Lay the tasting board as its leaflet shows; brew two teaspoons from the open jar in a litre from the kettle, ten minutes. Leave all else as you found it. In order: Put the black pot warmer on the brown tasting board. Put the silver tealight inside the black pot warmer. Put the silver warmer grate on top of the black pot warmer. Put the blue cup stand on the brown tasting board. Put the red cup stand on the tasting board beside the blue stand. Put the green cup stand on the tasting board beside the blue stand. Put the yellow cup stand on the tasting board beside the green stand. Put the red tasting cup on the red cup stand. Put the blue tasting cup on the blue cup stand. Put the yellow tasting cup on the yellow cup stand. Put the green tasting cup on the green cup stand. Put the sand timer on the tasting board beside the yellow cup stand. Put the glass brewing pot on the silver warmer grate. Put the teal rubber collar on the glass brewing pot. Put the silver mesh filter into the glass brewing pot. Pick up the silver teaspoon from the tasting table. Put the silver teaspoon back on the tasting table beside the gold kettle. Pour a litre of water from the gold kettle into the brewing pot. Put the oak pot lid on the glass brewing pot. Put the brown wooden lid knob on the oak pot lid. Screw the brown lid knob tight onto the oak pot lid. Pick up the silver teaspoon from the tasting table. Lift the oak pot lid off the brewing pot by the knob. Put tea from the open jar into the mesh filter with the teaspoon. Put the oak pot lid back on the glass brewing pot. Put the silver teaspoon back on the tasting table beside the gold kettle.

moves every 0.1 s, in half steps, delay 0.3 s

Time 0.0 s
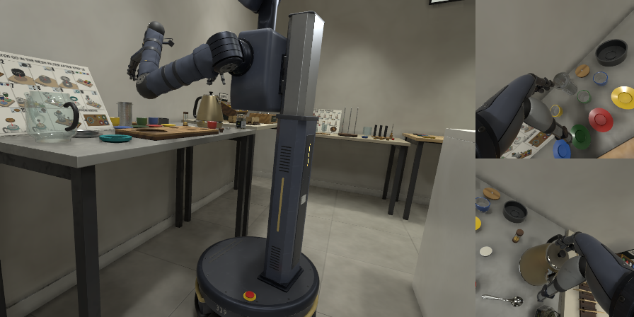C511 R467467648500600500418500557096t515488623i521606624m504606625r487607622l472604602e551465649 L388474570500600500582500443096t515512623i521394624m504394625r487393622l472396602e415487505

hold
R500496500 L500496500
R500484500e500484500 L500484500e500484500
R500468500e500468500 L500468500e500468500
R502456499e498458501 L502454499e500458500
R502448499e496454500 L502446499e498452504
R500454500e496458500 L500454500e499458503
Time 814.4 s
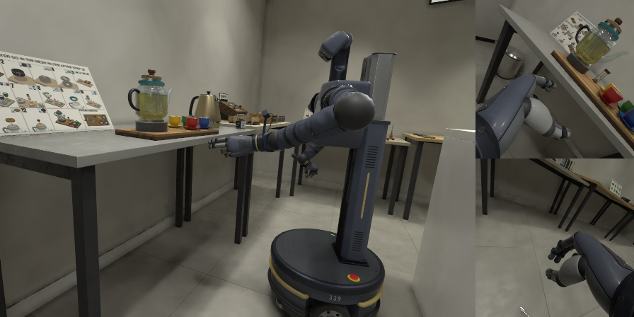C511 R636615702510592538579470553017t515530625i524563626m506563626r490540566l479539560e661518663 L488539500444526578581499559088t515505624i524402626m507401625r490460566l479461559e572501413

R500540500e500540500 L500538500e502540499
R500538500e500538500 L500540500e500540500
R500538500e500538500 L500538500e500538500
R500538500e500538500 L500538500e500536500
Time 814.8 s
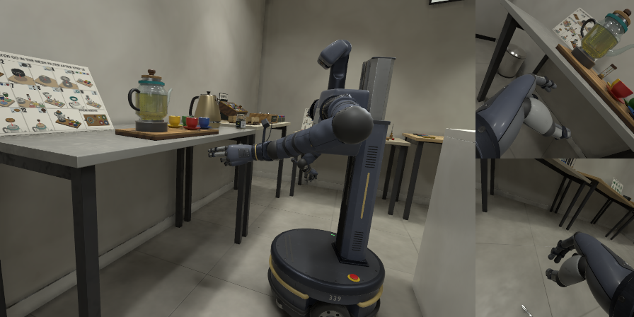C511 R636623702510592537579470553017t515530625i524563626m506563626r490540566l479539560e661526663 L488547500444526578581499559088t515505624i524402626m507401625r490460566l479461559e572510413

R500538500e500538500 L500536500e500536500
R500536500e500538500 L500536500e500538500
R500540500e500540500 L500540500e500540500
R500538500e500540500 L500540500e500540500
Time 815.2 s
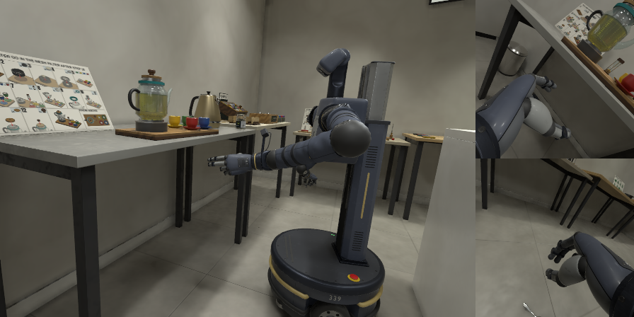C511 R636630702510592538579470553017t515530625i524563626m506563626r490540566l479539560e661532663 L488554500444526578581499559088t515505624i524402626m507401625r490460566l479461559e572516413

R500540500e500540500 L500540500e500540500
R499540498e500540500 L500540500e500540500
R500540500e500540500 L500540500e500540500
R500538500e500538500 L500540500e500540500
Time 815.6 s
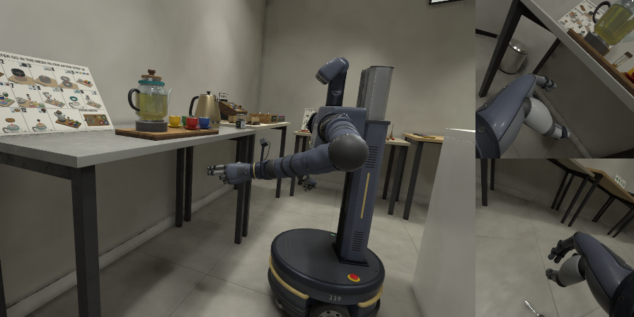C511 R636640702510592537579470553017t515530625i524563626m506563626r490540566l479539560e661543663 L488564500444526578581499559088t515505624i524402626m507401625r490460566l479461559e572527413

R500538500e500538500 L500538500e500538500
R500536500e500536500 L500536500e500536500
R500538500e500536500 L500536500e500536500
R500536500e500536500 L500536500e500536500
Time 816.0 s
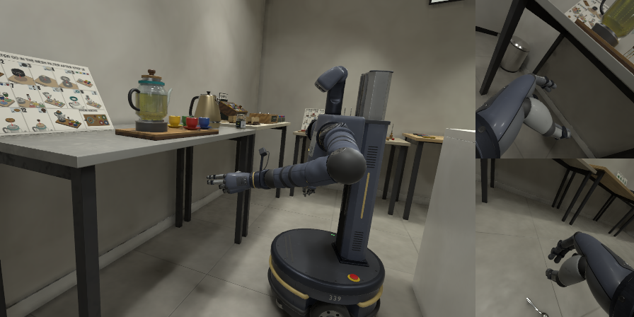C511 R636649702510592538579470553017t515530625i524563626m506563626r490540566l479539560e661552663 L488573500444526578581499559088t515505624i524402626m507401625r490460566l479461559e572535413

R500536500e500536500 L500536500e500536500
R500534500e501534502 L500534500e500536500
R500536500e501536502 L500536500e500538500
R500536500e501536502 L500536500e502540499
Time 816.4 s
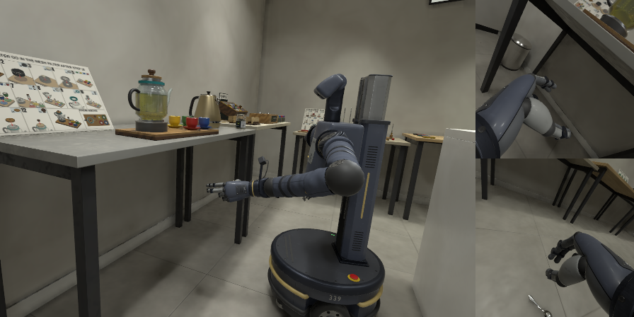C511 R636656702510592538579470553017t515530625i524563626m506563626r490540566l479539560e661558663 L488580500444526578581499559088t515505624i524402626m507401625r490460566l479461559e572541413

R500532500e501534502 L500532500e503538498
R500526500e501528502 L500526500e502530499
R500518500e500520500 L500520500e502520499
R500512500e500512500 L500514500e500512500
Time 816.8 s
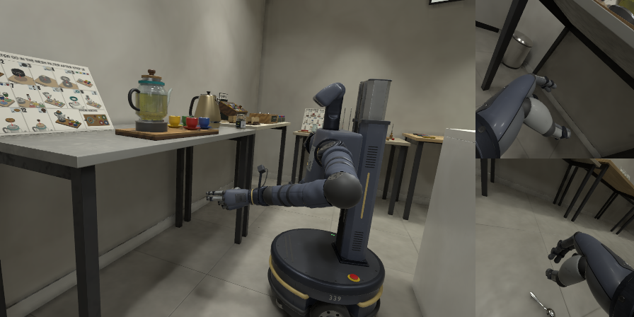C511 R636665702510592538579470553017t515530625i524563626m506563626r490540566l479539560e662568663 L488589500444526578581499559088t515505624i524402626m507401625r490460566l479461559e572552413

R500508500 Le500508500
hold
hold
hold
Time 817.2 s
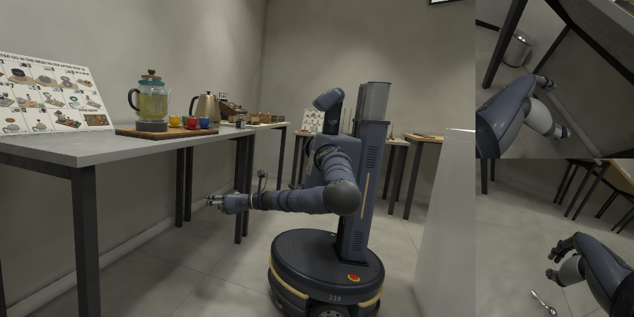C511 R636667702510592538579470553017t515530625i524563626m506563626r490540566l479539560e662570663 L488592500444526578581499559088t515505624i524402626m507401625r490460566l479461559e572555413

hold
R500502500 L500502500
R500508500e500508500 L500508500e500506500
R500520500e500520500 L500520500e500518500
R500532500e500532500 L500532500e500532500
R500542500e500542500 L500542500e500540500
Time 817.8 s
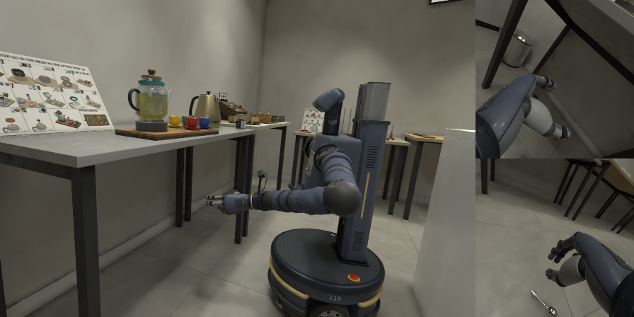C511 R636668702510592538579470553017t515530625i524563626m506563626r490540566l479539560e662572664 L488592500444526578581499559088t515505624i524402626m507401625r490460566l479461559e572556413

R500550500e499550498 L500550500e498546501
R500552500e499550498 L500552500e498546501
R500546500e499546498 L500546500e500544500
R500540500e500540500 L500540500e500540500
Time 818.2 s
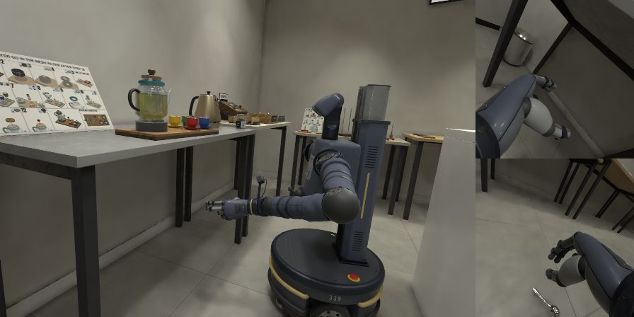C511 R636676702510592538579470553017t515530625i524563626m506563626r490540566l479539560e661581663 L488600500444526578581499559088t515505624i524402626m507401625r490460566l479461559e572564413

R500540500e500540500 L500542500e500540500
R500538500e500538500 L500538500e500540500
R500538500e500538500 L500538500e500538500
R500538500e500538500 L502538499e500536500
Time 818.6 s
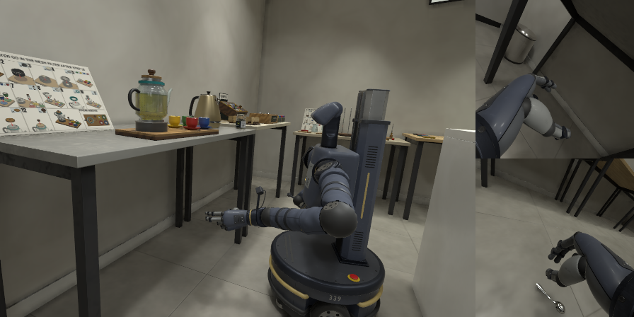C511 R636685702510592538579470553017t515530625i524563626m506563626r490540566l479539560e661588663 L488609500444526578581499559088t515505624i524402626m507401625r490460566l479461559e572571413

R500538500e500538500 L500538500e500538500
R500538500e500538500 L500538500e500540500
R500538500e500538500 L500538500e500538500
R500536500e500536500 L500536500e500536500
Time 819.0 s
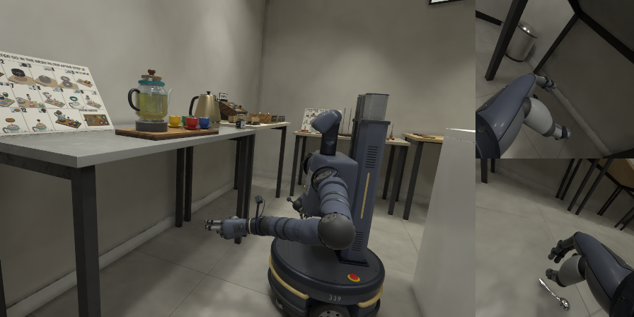C511 R636693702510592538579470553017t515530625i524563626m506563626r490540566l479539560e661597663 L488618500444526578581499559088t515505624i524402626m507401625r490460566l479461559e572580413

R500536500e500536500 L500536500e500536500
R500536500e500536500 L500536500e500536500
R500534500e500536500 L500536500e500536500
R500530500e501532502 L500530500e502534499
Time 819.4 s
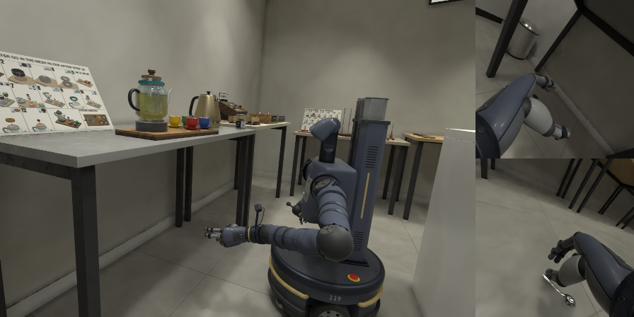C511 R636702702510592538579470553017t515530625i524563626m506563626r490540566l479539560e661605663 L488626500444526578581499559088t515505624i524402626m507401625r490460566l479461559e572588413

R500522500e502524503 L500522500e503530498
R500510500
hold
hold
